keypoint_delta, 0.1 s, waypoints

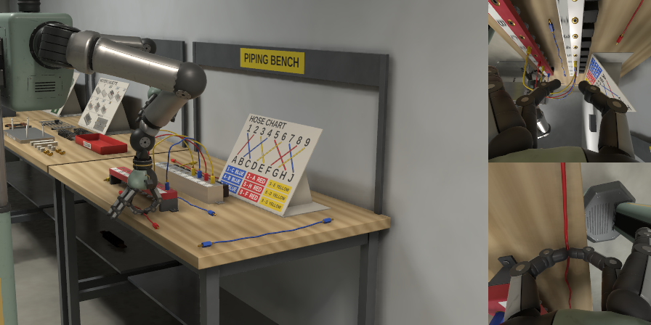R -313 599 2035, -2 100 0, -90 -2 -44, 0, tips 0 -11 129, 23 98 133, 0 5 131, -23 99 133. L -290 370 2517, 27 76 -59, 91 0 42, 28, tips 0 23 145, 23 -102 129, 0 -22 147, -23 -102 129. Base. Camera 608, 0 21 98, 100 0 0

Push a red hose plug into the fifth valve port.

R488386536501499498501499498t500504498i500491507m500493496r500484510 L500500500495500498503500501t500500500i500500500m500500500r500500501 B500500500
